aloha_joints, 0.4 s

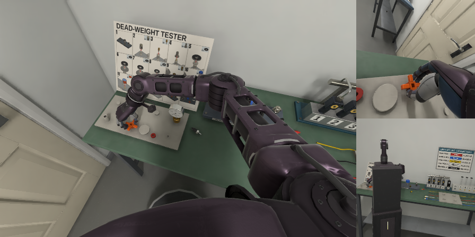R joints 69 12 -89 75 100 -55 -52, 458 111 39, 0 0 -100, -26 97 0, 23, tips 13 21 104, 20 56 105, 6 56 105, -8 35 48, -18 34 43. Torso joints 742. Base. Head -12 58. Camera 119 -16 569, 52 -11 -85, -21 -98 0
[1.211, 0.211, -1.558, 1.313, 1.743, -0.964, -0.899, 0.28, 0.013, 0.021, 0.104, 0.020, 0.056, 0.105, 0.006, 0.056, 0.105, -0.008, 0.035, 0.048, -0.018, 0.034, 0.043, 0.742, 0.000, 0.000, 0.000, -0.214, 1.009]

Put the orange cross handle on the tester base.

[1.286, 0.468, -1.575, 1.690, 1.732, -0.960, -0.762, 0.10, 0.015, 0.035, 0.100, 0.019, 0.048, 0.103, 0.005, 0.048, 0.102, -0.008, 0.035, 0.048, -0.018, 0.035, 0.043, 0.742, 0.000, 0.000, 0.000, -0.214, 1.009]
